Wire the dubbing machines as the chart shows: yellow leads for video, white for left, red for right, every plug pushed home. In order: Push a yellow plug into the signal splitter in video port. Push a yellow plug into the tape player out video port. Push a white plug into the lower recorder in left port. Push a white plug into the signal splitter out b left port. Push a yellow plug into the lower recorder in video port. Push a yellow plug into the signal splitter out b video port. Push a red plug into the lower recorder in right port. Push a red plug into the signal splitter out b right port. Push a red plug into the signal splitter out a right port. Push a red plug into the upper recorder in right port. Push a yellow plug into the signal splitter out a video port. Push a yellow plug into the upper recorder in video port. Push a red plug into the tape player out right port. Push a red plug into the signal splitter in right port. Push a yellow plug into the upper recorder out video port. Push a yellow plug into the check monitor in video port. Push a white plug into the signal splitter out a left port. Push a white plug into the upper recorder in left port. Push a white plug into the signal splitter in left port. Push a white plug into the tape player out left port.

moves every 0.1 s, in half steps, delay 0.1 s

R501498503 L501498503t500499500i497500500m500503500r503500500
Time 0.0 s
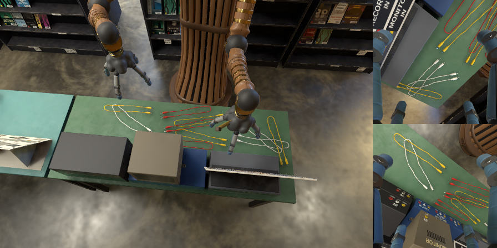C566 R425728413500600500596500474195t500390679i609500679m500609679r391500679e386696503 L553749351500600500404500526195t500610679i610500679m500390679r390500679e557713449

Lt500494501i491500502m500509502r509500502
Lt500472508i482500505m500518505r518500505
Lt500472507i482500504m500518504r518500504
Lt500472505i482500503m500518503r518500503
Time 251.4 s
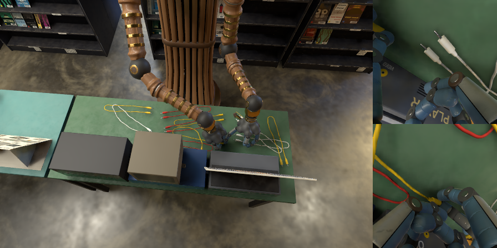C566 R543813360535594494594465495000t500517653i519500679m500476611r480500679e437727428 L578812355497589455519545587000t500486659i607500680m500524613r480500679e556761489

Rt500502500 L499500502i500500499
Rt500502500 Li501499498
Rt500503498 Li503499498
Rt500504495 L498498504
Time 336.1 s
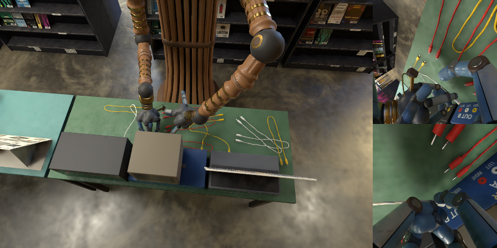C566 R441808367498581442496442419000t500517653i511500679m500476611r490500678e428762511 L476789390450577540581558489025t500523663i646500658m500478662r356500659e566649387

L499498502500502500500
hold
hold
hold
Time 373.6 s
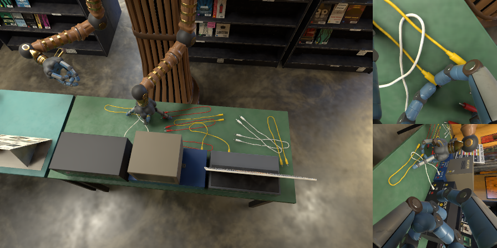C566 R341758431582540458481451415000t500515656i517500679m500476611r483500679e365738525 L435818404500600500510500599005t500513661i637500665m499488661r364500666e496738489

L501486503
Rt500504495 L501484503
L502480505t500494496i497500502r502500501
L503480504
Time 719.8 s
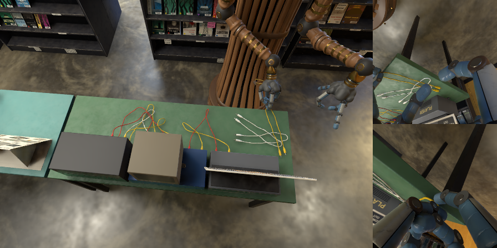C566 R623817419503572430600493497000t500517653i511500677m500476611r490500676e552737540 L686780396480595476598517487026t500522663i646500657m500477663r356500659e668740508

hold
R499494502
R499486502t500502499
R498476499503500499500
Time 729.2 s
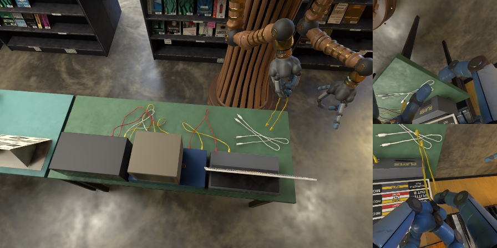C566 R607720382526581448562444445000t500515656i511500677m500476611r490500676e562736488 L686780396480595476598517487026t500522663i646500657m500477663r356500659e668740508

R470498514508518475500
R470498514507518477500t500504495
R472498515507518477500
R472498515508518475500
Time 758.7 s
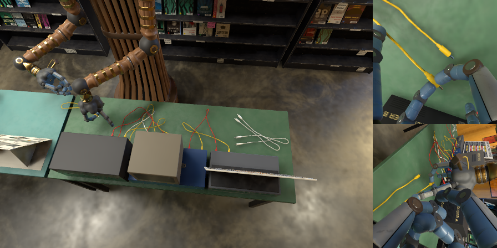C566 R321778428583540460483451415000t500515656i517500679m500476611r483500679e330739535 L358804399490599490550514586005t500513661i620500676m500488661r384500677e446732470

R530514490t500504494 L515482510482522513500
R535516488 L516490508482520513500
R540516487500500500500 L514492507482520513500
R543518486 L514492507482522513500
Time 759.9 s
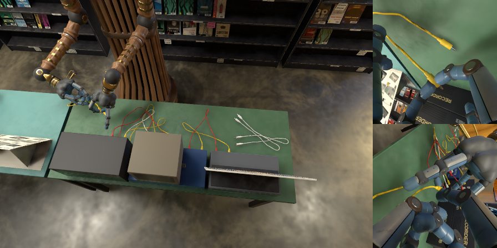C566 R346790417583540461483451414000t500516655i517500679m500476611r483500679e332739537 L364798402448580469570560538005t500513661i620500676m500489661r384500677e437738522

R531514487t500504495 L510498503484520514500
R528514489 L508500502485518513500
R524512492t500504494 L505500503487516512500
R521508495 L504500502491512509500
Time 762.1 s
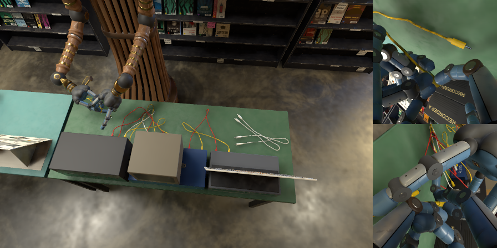C566 R364797410578542455474456414000t500517652i517500679m500476611r483500679e333738539 L365797403432567469566574514005t500513661i620500676m500489661r384500677e437738525

hold
Rt500502499i491500498r508500498
Rt500502499
Rt500502500i491500497r509500498
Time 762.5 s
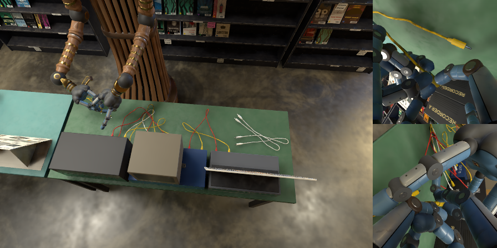C566 R364797410578542454474456414000t500517654i513500678m500476611r486500678e333738539 L365797403432567469566574514005t500513661i620500676m500489661r384500677e437738525

Rt500502500i492500497r509500497
Ri488501494r510500497
Rt500504495i487501493r511500495
Ri485501491r514500492
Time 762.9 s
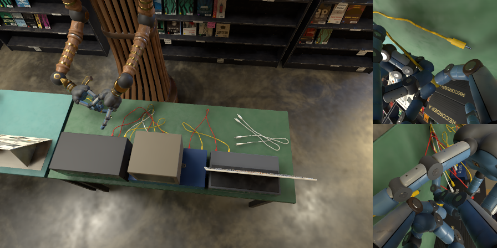C566 R364797410578542454474456414000t500515656i511500679m500476611r489500679e333738539 L365797403432567469566574514005t500513662i620500676m500489661r384500677e437738525

Rt500504494i484501490r516500490
hold
hold
Lt500496497i499500500m500506496
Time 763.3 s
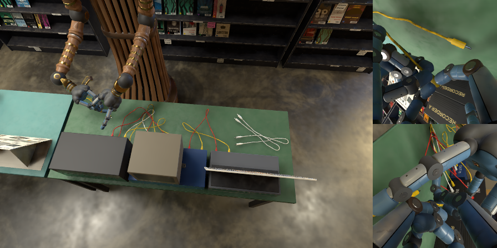C566 R364797410578542454474456414000t500517652i510500678m500476611r490500679e333738539 L365797403432567469566574514005t500513662i620500676m500489661r384500677e437738525

L502498501t500499500i499500500m500501500
Lt500501500i501500500m500499500
Lt500502500i501500500m500499500
Lt500502499m500498499
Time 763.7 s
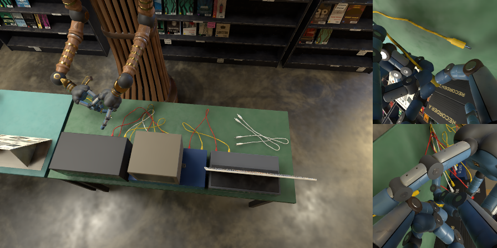C566 R364797410578542454474456414000t500517652i510500678m500476611r490500679e333738539 L365797403432567469566574514008t500515662i620500676m500487662r384500677e437738525

Lt500503499m500498499
Lt500507500i508500495m500492500r490500495
Lt500506501i514500491m500492501r481500489
Li519500487r480500488
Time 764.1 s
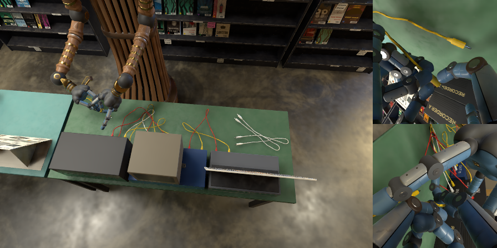C566 R364797410578542454474456414000t500516653i510500678m500476611r490500679e333738539 L365797403432567469566574514018t500520662i624500673m500482661r379500675e437738525

Li516500489r482500488
L502500501i512500491m500498501r487500491
L503500499r492500494
L505498498i503500497r496500497
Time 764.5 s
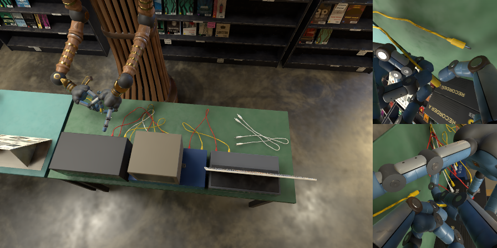C566 R364797410578542454474456414000t500516652i510500678m500476611r490500679e333738539 L365797403432567469566574514025t500522662i644500660m500478662r357500660e437738525

L510496498
L516490499r499500499
L526482502i504500496
L532476507
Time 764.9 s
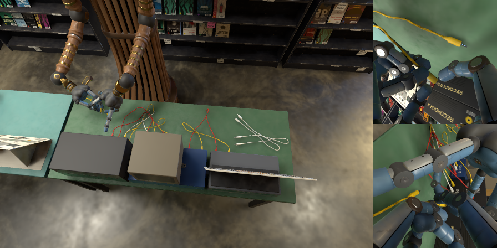C566 R364797410578542454474456414000t500517652i510500678m500476611r490500679e333738539 L368796402432567469566574514025t500522662i642500661m500477663r355500659e438738525

L535472511
L533474510i503500497
L517486506i503500497
hold
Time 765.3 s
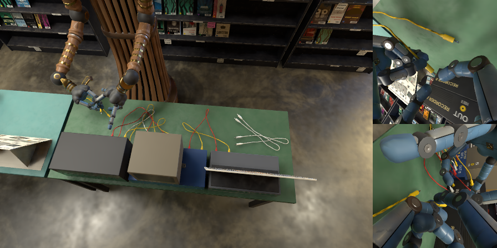C566 R364797410578542454474456414000t500517652i510500678m500475611r490500679e333738539 L375791404432566469566574514025t500522662i642500661m500477663r355500659e436737529

Li503500497
hold
hold
R502490501500504509500 L519488503504506497500i503500497
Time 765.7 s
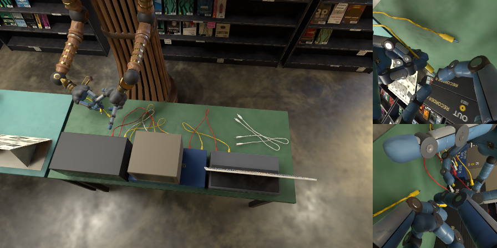C566 R364797410578542454474456414000t500516653i510500678m500476611r490500679e333738539 L375791404432567469566574514025t500522662i641500662m500477663r355500659e437737529

R504480500502508519500 L537478503506512496500
R509474496504510524500 L548470502509516496500i503500497
R513472491503512526500 L555468503510518494500i503500497
R514470485502514528500 L555464501512520495500i503500497
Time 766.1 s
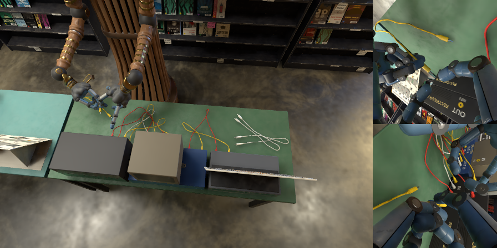C566 R364794409569553451475454415000t500517652i510500678m500476611r490500679e333737544 L383786404432570479569571511025t500522662i639500664m500477663r355500659e439738524

R515472483501514530500 L555462498512522495500i503500497
R517474479501514530500 L549466496513522493500i504500496
R518478478502514528500 L545470496514522494500
R517482475502512528500 L541472494514524494500i506500495
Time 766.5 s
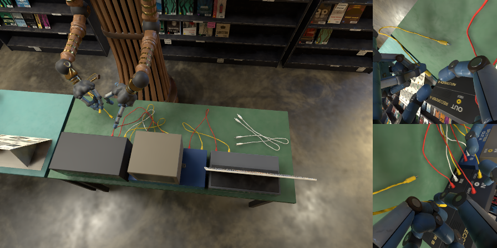C566 R367788404550567446477450417000t500517652i510500678m500476611r490500679e334736547 L394779404433574495574567506025t500522662i637500666m500477663r355500659e445740513

R518486473504512529500 L538472490513522493500
R521488470503514530500 L536474487513522493500
R523492467501514530500 L536476487514522494500i505500496
R526494457501514530500 L534476486514522494500i505500496
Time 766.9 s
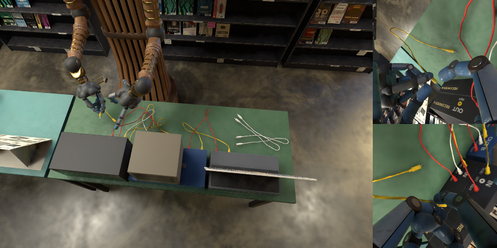C566 R371786397529577443481446418000t500516653i510500678m500476611r490500679e335738542 L402774403437577513578563500025t500522662i639500664m500477663r355500659e451739498

R527496451502512528500 L528478485512520495500i505500496
R522494455502510523500 L519480485509516496500i504500496e542484438
R518496464503508517500 L513486491506514496500i503500497e554484451
R515496470502508514500 L516492495506510496500e555484458
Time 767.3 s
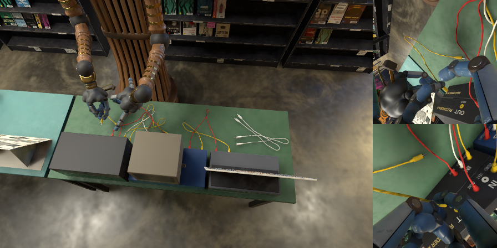C566 R375786387509581442484444419000t500516652i510500678m500476611r490500679e335739528 L408770399443578527580560494025t500522662i644500659m500477663r355500659e459737483

R513496469500506513500 L513492496506510496500e545484460
R513496460500508518500 L511490492506512496500e545478451
R511496452501510521500 L511488487506512496500e549472446
R504500451502506514500 L512490486506510496500
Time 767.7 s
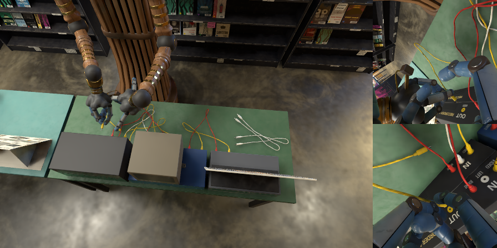C566 R378785378495582442486442419000t500517652i510500678m500476611r490500679e336740515 L411768398448578536581558490025t500522662i646500658m500477663r355500659e469733474

R499504457 L510492489505510498500e530476457
R496502478 L504494496
hold
hold
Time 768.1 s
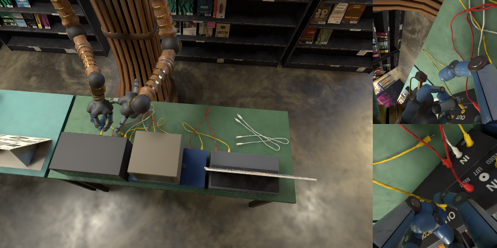C566 R378786370490582443487443419000t500517652i510500678m500475611r490500679e337738503 L413767396451577541581558488025t500522662i646500658m500477663r355500659e476728466

L498498504500500500500
hold
hold
hold
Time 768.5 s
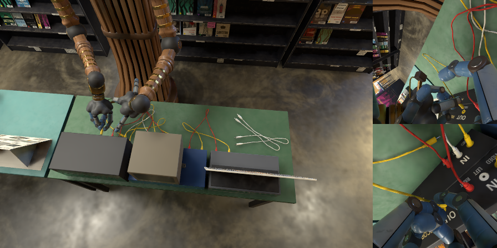C566 R378786371491582443487442419000t500516653i510500678m500476611r490500679e336738503 L413767396451577541581558488025t500522662i646500658m500477663r355500659e476728466

L496498503
R496498503 L494498504
hold
hold
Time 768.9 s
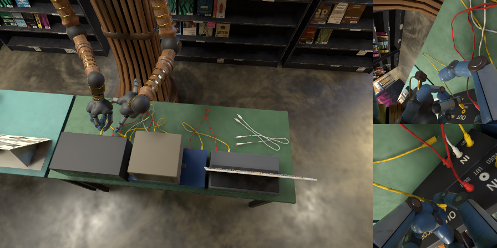C566 R378786371491582443487442419000t500517652i510500678m500476611r490500679e336738503 L413767396451577541581558488025t500522662i646500658m500477663r355500659e476728466

R499500502
hold
R494498504
R484498505
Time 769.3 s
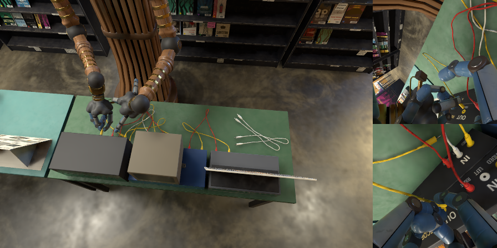C566 R378786371491582443487443419000t500517652i510500678m500476611r490500679e336738503 L413767396451577541581558488025t500522662i646500658m500477663r355500659e476728466

R477500506
R475500505
R481498502
hold
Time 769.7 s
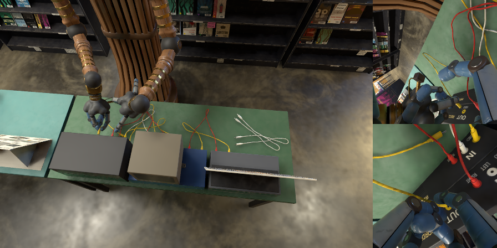C566 R373786371491582443487443419000t500516653i510500678m500476611r490500679e336739506 L413767396451577541581558488025t500522662i646500658m500477663r355500659e476728466

R497498501
hold
hold
R497498501
R497498496
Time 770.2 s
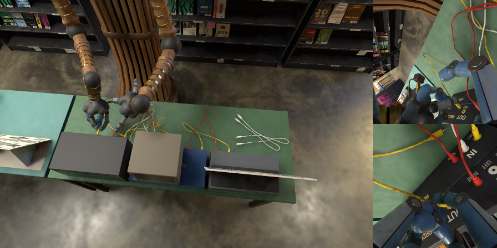C566 R373786371491582443487443419000t500517652i510500678m500476611r490500679e336739506 L413767396451577541581558488025t500522662i646500658m500477663r355500659e476728466

R496498494
R498498495
R497498496
R497498496
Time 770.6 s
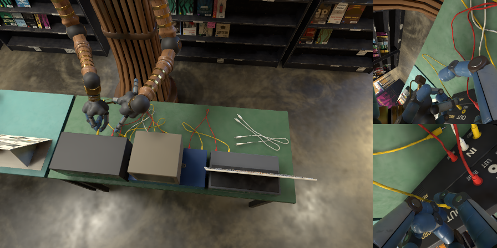C566 R373786370491582443487442419000t500517652i510500678m500476611r490500679e336739505 L413767396451577541581558488025t500522662i646500658m500477663r355500659e476728466

R497498496
R497498496
hold
hold
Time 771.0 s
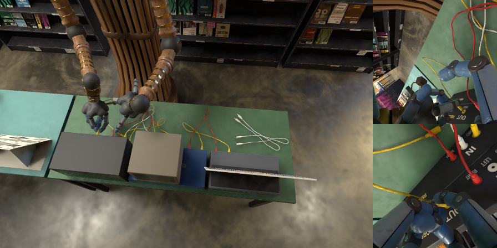C566 R373786369491582443487443419000t500517653i510500678m500475611r490500679e336738503 L413767396451577541581558488025t500522662i646500658m500477663r355500659e476728466

hold
hold
R499498497
R499498493
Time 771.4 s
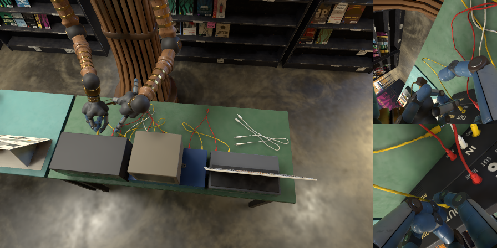C566 R372786369491582443487443419000t500516652i510499678m500476611r490499679e336738503 L413767396451577541581558488025t500522662i646500658m500477663r355500659e476728466

R498498490
R496498489
R496496489
R496494489
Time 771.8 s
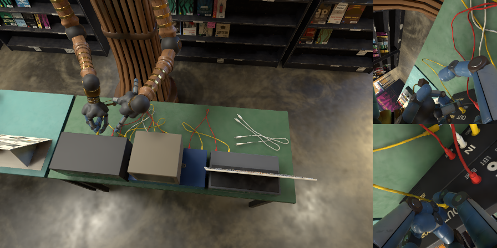C566 R372786367491582444487443419000t500517652i510498678m500476611r490498679e336738502 L413767396451577541581558488025t500522662i646500658m500477663r355500659e476728466

R496494489
R496496487
R494496486
R494496486
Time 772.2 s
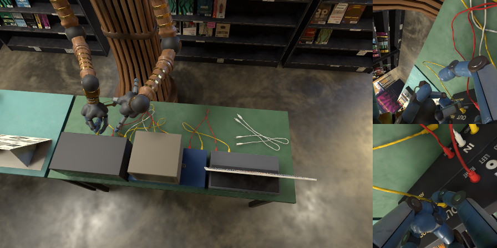C566 R372786366491582444487443419000t500517652i510495678m500476611r490495679e336738500 L413767396451577541581558488025t500522662i646500658m500477663r355500659e476728466

R495498484
R495496484
hold
Ri493510497r508510495
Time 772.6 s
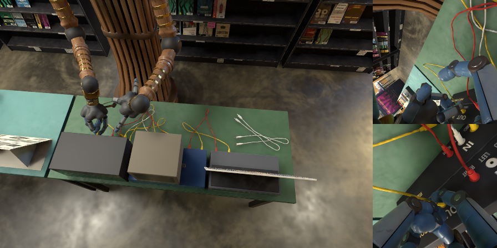C566 R372786364491582444487443419000t500516653i509494678m500476611r490494678e336738498 L413767396451577541581558488025t500522662i646500658m500477663r355500659e476728466

Rt500503496i490512495r510512493
Ri486511492r513512492
Rt500503497i485511491r516511490
Ri485511490r516511490
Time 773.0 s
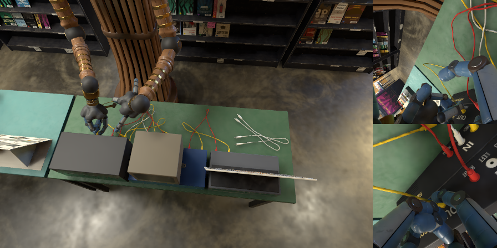C566 R372786364491582444487443419000t500517651i509495678m500476611r489496678e336738498 L413767396451577541581558488025t500522662i646500658m500477663r355500659e476728466

R494494490
R496494496
R496496503
R498498508
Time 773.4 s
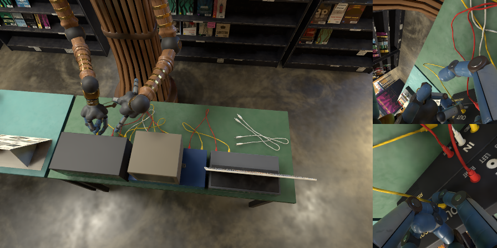C566 R372786365491582444487443419000t500517651i509497677m500476611r490498678e336738499 L413767396451577541581558488025t500522662i646500658m500477663r355500659e476728466

R498498513
R497498514
R498498513
hold
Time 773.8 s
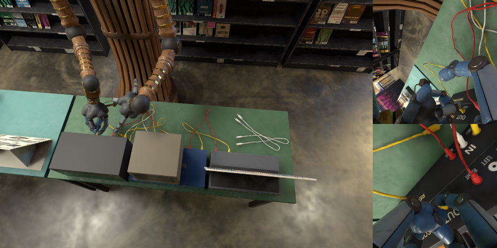C566 R372787367491582443487443419000t500517652i509505677m500475611r490506678e336738502 L413767396451577541581558488025t500522662i646500658m500477663r355500659e476728466

R498496508
hold
hold
Ri507500501r493500501
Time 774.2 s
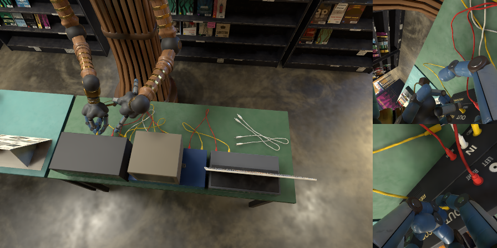C566 R372787367491582443487443419000t500517652i509507677m500476611r490508678e336738502 L413767396451577541581558488025t500522662i646500658m500477663r355500659e476728466

hold
Ri507500501r493500501
Rt500503498i507500500r493500501
Ri503497500r497496500
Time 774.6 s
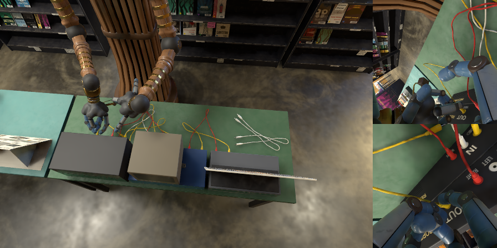C566 R372787368491582443487442419000t500517651i516507678m500476611r483508678e336738503 L412767396451577541581558488025t500522662i646500658m500477663r355500659e476728466

Rt500502499i501495501r500494500
Rt500502499i499495501
Rt500502499r502497500
Rt500502499i499498500r501498500
Rt500502500i499499500
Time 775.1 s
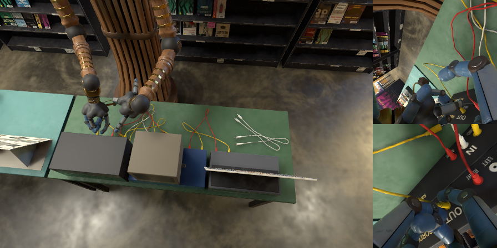C566 R372787368491582443487443419000t500517654i518501679m500476611r482501679e336738503 L413767396451577541581558488025t500522662i646500658m500477663r355500659e476728466

Rt500502500
hold
R498496504t500504495
R501482512
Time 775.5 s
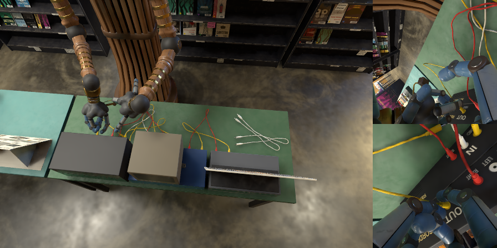C566 R372787368491582443487443419000t500515656i517500679m500476611r483500679e336738503 L413767396451577541581558488025t500522662i646500658m500477663r355500659e476728466

R501470525500498500500t500504494
R495478547502488501500
R485492562506480501500
R479498568506478501500
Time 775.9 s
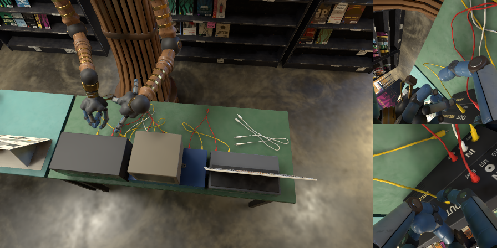C566 R372783375494583444492444418000t500517652i517500679m500476611r483500679e336739508 L413767396451577541581558488025t500522662i646500658m500477663r355500659e476728466

R476500566504478500500
R471502566504480500500t500502498
R471502566506480501500t500502499
R470504563506478501500
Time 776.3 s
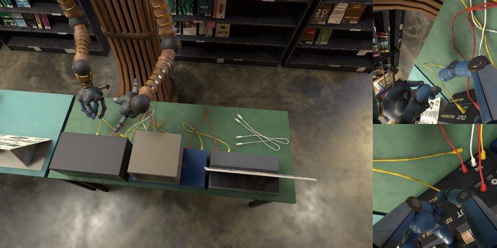C566 R367783390503585447506447415000t500517652i517500679m500476611r483500679e335740524 L412767396451577541581558488025t500522662i646500658m500477663r355500659e476728466

R471504562506476501500t500502500
R471510562508476502500
R470520561508474502500t500502500
R469530558506474501500t500502498
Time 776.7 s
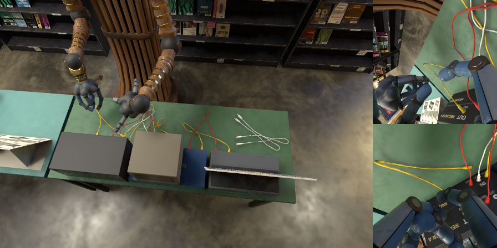C566 R361785403511587453523451416000t500516655i517500679m500476611r483500679e335738537 L412767396451577541581558488025t500522662i646500658m500477663r355500659e476728466

R473534554506476501500t500504495
R474534547506478501500
R477532542506480501500t500504495
R481526533505484503500
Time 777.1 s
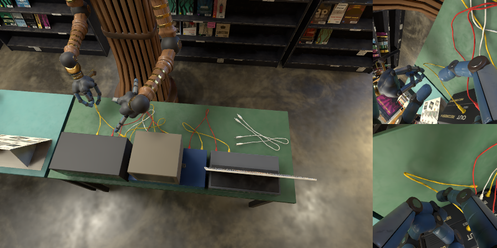C566 R355792415519589459539455419000t500517653i517500679m500476611r483500679e335736547 L412767396451577541581558488025t500522662i646500658m500477663r355500659e476728466

R486520524504488502500
R491510513
R497502505
Rt500502498
